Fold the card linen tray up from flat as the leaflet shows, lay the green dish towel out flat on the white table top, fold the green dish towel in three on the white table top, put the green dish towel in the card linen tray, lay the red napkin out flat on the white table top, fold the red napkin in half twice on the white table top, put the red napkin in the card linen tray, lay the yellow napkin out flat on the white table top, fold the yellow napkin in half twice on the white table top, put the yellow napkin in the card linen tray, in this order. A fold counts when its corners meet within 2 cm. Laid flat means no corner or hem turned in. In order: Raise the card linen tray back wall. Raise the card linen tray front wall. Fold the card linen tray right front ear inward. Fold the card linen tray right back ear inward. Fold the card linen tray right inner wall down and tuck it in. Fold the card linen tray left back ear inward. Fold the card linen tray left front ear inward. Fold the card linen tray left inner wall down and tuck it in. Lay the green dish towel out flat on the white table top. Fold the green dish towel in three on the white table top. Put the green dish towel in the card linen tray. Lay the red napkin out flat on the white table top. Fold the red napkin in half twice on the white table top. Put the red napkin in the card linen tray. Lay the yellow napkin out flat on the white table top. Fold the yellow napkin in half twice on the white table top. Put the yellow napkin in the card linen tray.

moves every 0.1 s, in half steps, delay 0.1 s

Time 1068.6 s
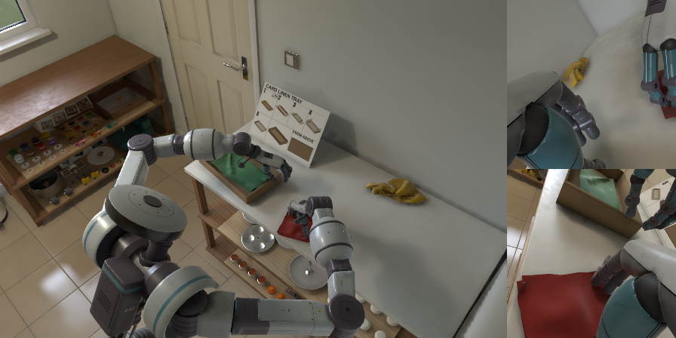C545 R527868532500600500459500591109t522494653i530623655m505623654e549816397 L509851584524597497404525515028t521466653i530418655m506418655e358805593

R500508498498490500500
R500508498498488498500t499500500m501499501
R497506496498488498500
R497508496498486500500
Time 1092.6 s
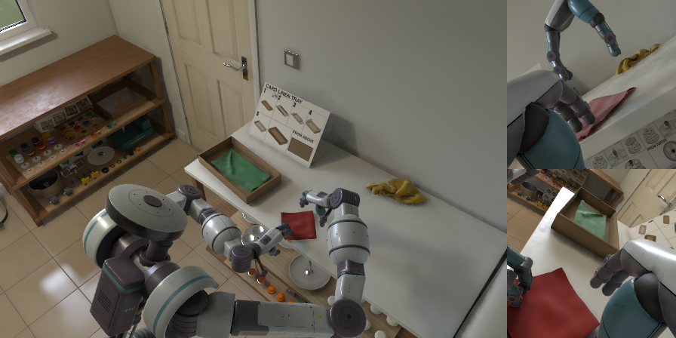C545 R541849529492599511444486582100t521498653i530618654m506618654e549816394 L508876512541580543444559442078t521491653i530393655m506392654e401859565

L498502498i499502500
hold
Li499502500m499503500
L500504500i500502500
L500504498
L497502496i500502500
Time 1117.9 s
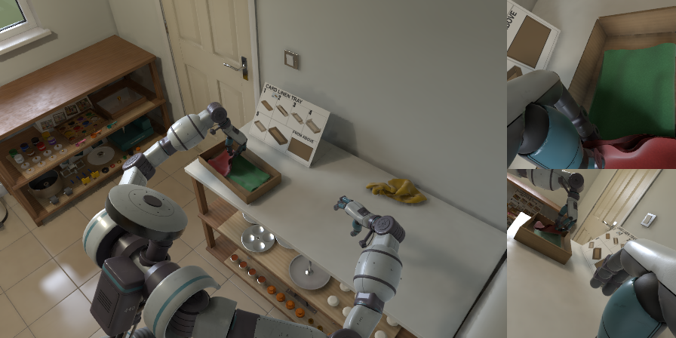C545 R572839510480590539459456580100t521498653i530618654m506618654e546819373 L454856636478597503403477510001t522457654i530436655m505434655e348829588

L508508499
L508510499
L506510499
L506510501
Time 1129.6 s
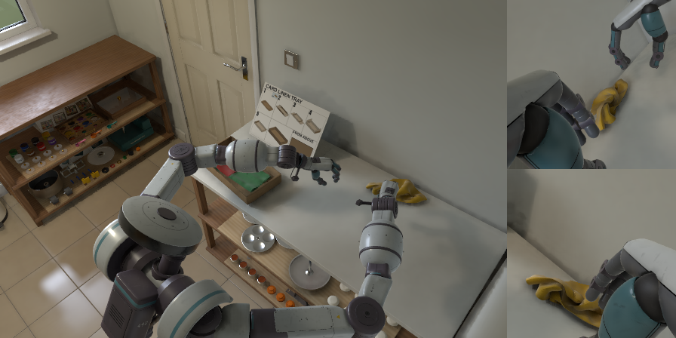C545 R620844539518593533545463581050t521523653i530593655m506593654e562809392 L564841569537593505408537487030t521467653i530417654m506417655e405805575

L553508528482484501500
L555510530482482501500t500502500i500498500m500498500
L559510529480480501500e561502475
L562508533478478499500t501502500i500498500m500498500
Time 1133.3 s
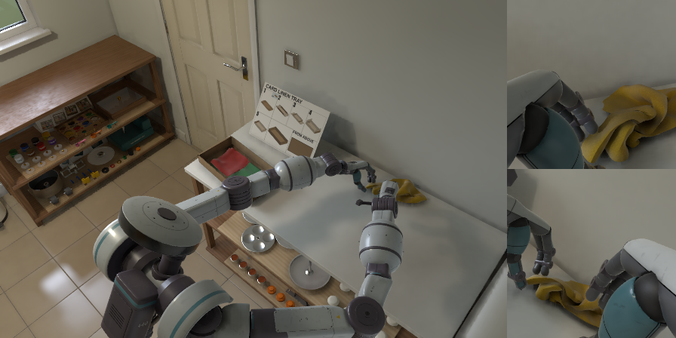C545 R620844539518593533545463581050t521523653i530593655m506593654e562809392 L612866582545586477433516428044t521474653i530410654m506410655e464815531

L500502498502500502500t501494499i500503499m500502499
L498502500t500498500i500502500m500503500
L498500498t500496500i500504500m500505500
L498502498
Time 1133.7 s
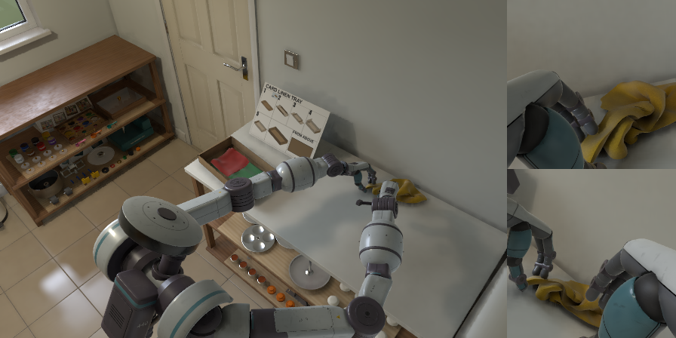C545 R620844539518593533545463581050t521523653i530593655m506593654e562809392 L612866581544587478432516429037t522470653i530412654m506412654e466815530

L498502498t500497500i500504500m500505500
Lt500497500i500504500
L500502498t500497500m500504500
Lt500496500i500504500m500503500
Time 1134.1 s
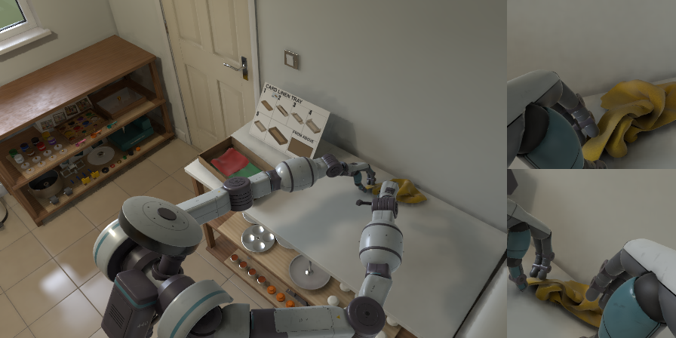C545 R620844539518593533545463581050t521523653i530593655m506593654e562809391 L612867581544587478432516429030t522467653i530417654m506418654e464815531

L499502496t500496500i500504500m500504500
Lt500496500
L498502498t500496500i500504500m500504500
Lt500496500i500504500m500503500
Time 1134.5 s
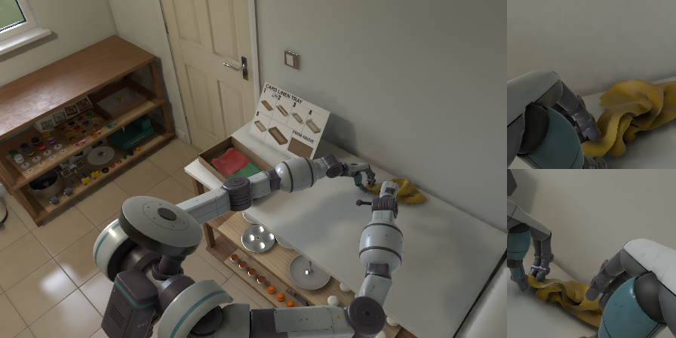C545 R620844539518593533545463581050t521523653i530593655m506593654e562809391 L612867580544587478432516429021t522463653i530421654m506422655e464816532

L496502499t500499500i500501500m500501500
L498500498t500497499i500501499m500501499
Lt500494498i500503499m500503499
Lt500495499
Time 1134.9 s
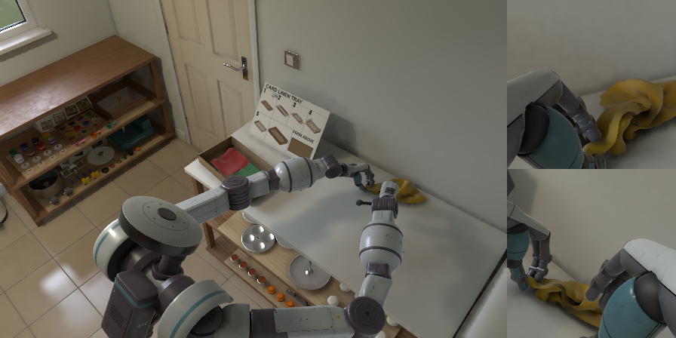C545 R620844539518593533545463581050t521523653i530593655m506593654e562809391 L611867580544587478432516429015t522460653i530424654m506425654e462816534

Lm500502500
hold
Lt500499500
Lt500498500i500501500m500501500
Li500502500
Lt500497499m500502500
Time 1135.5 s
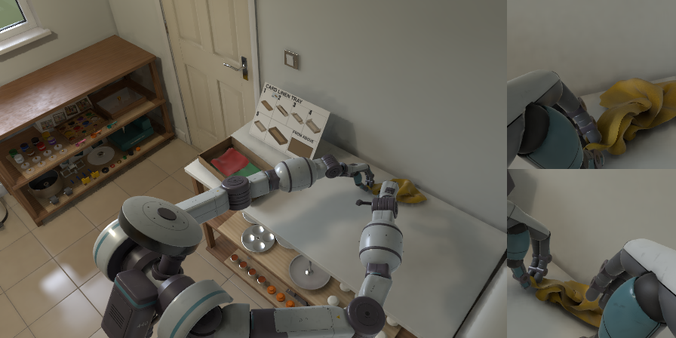C545 R620844539518593533545463581050t521523653i530593655m506593654e562809391 L611867580544587478432516429006t522454652i530427653m506428654e462816534

Lt500497499i500503500
Lt500497499
L498500502m500501500
L498500500t500498500m500501500
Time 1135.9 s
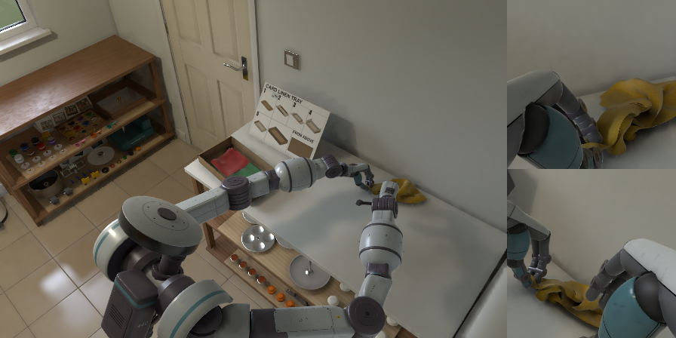C545 R620844539518593533545463581050t521523653i530593655m506593654e562809391 L611867580544587478432516429001t522451651i530430654m506429654e462816534

Li500501500m500502500
Lt500498500
L500498500i500502499
Lt500500501i500501500
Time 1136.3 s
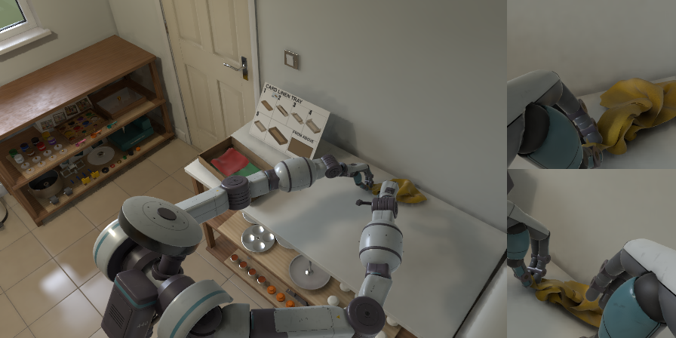C545 R620844539518593533545463581050t521523653i530593655m506593654e562809392 L611867580544587478432516429000t522450651i530430654m506431654e462816534

Lt500501501
hold
Lt500499500i500501500m500501500
Li500502500
Lm500502500
Lt500498499
Li499502499
Lt500497499
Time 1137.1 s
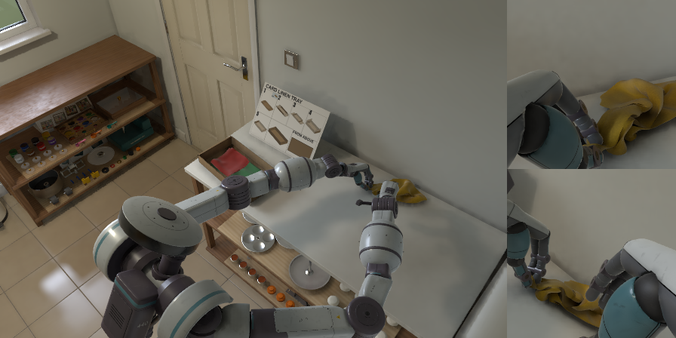C545 R620844539518593533545463581050t521523653i530593655m506593654e562809391 L611867580544587478432516429000t522451652i530431654m506432654e462816534

Li500502499
R500500498 L500498500t500496499i500503499m500501499
R497496492502498500500 L496482499502500498500t500495499i500504499m500502499
R496492484502496500500 L493462497503500495500
R495490481502494500500 L488450500505500495500e465480546
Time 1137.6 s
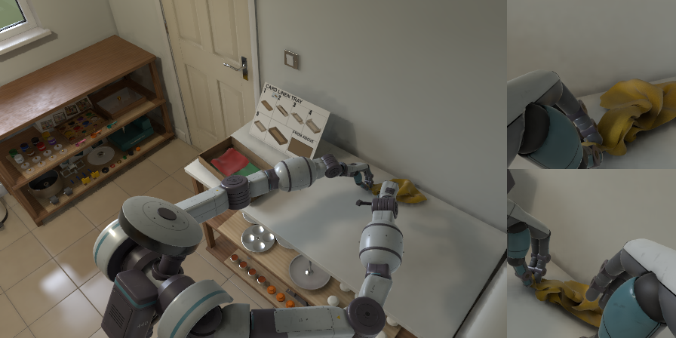C545 R620844538518593533544462581050t521523653i530593655m506593654e562809391 L611866580544587478432517429000t522450652i530431654m506434653e461816536

R493488481504494497500 L488448498505500495500t501495498i500505498m500501500e466476542
R495490479504494497500 L488446498506500497500t501494498i500506498m500501500e469476537
R493492479504494499500 L487448496506500499500e474478530
R493490479506494499500 L490442498506500499500e478472526
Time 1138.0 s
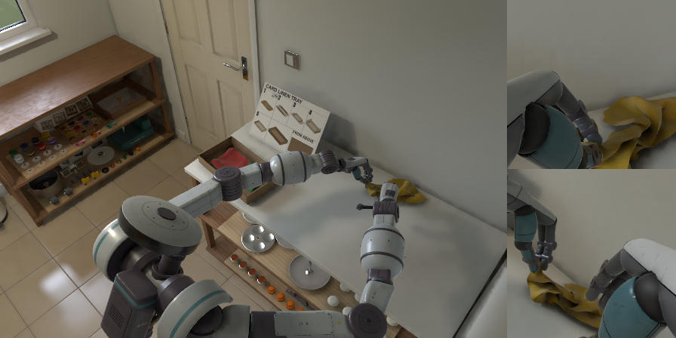C545 R618842534518592536540460582050t521523653i530593655m506593654e562809385 L609855580547587482433522429000t522449652i530431654m506435653e454812544

R488488477508492497500 L490436498506500499500t500493498m500501500e479468523
R488488474508492497500 L487434496506500499500e480470525
R490484473508492499500 L485432494506500499500e476468526
R488484474508492499500 L483430493508500499500i499507498e475466524
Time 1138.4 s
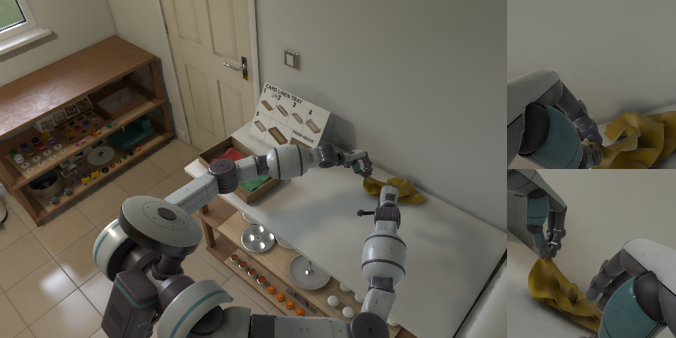C545 R617839530518589541536455582050t521523653i530593655m506593654e562809378 L607843579548587486433526430000t522449652i530431654m506436653e449806550

R486482474508490497500 L482426491508500499500e477462522
R484482474508490497500 L482422489508498499500t501493498e478462517
R483482478508490499500 L480422489508498501500m500501500e480460517
R483478480510490498500 L478418489508498501500e480456515
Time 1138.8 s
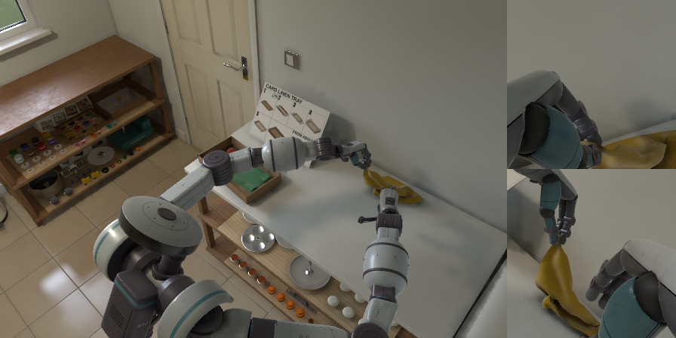C545 R614836525517587547529450582050t521523653i530593655m506593654e561809370 L603828578549587492434530431000t521449652i529432654m506436653e444799555

R483480480510490498500 L474420492509498503500t501492497e478456513
R483476480510490498500 L472412490508498501500e478450515
R483480478510490498500 L468414489509498503500e476452514
R483480480510488498500 L466418487509498503500e474454514
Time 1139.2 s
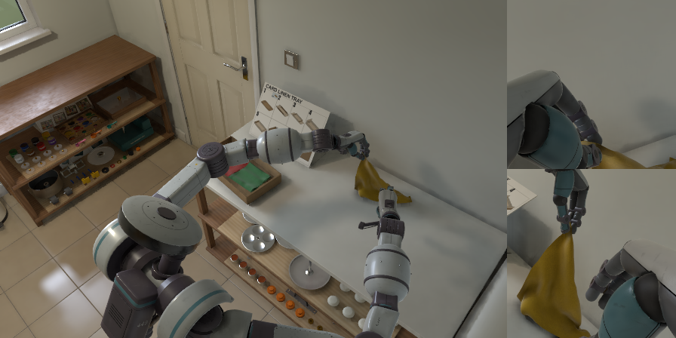C545 R610831521515583554523444580050t521523653i530593655m506593654e560809364 L598811576549587498435535432000t521449652i529431655m506436653e440790558

R487474482510490497500 L465416485509498503500e475452510
R481488483508490499500 L461426484507498503500e474458512
R483482484510490498500e498514490 L461422484507498503500e473454510
R481494485506490501500 L457432486505498505500e475458510
